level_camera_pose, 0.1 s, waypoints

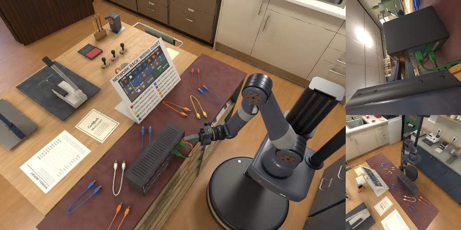R 70 1014 567, -97 1 -24, 1 100 0, 13. Base. Camera 2005, 0 82 58, 100 0 0
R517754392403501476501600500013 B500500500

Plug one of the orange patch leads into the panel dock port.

R516754392403500477500600500000 B501500500
